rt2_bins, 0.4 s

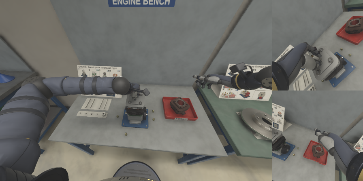R 479 -290 370, 0 39 -92, 100 0 0, 0, tips 64 96 80, 23 80 105, 5 84 111, -13 78 106, -31 68 91. L 497 40 268, 4 -4 -100, -96 26 -5, 12, tips 16 -33 124, 25 -59 125, 7 -62 125, -10 -43 56, -22 -42 51. Base. Head 5 46. Camera 131 7 705, 70 6 -72, 8 -100 0

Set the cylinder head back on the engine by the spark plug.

0 128 128 128 128 128 128 255 128 128 128 128 128 128 128 128 128 128 128 128 128 128 128 129 129 123 128 126 112 255 128 128 128 128 128 128 128 128 128 128 128 128 128 128 128 128 128 128 128 128
